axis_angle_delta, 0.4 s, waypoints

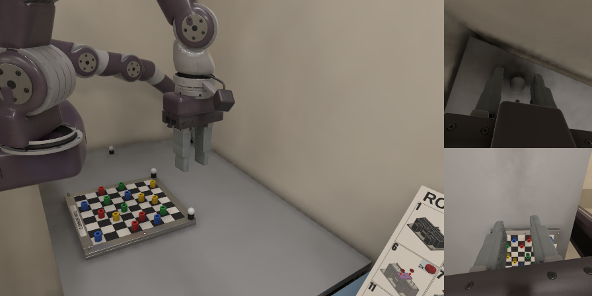R 279 -339 292, 0 0 -100, -99 -17 0, 34. L 676 367 22, 36 8 -93, 20 -98 0, 40. Base. Camera 26 -783 533, 54 75 -39, 83 -56 7

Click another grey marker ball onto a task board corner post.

right position: 0.0 0.0 0.0
left position: 0.0 0.0 0.0; rotation: -0.10 0.43 0.90 0.1; gripper: 0.0
base: 0.0 0.0 0.0
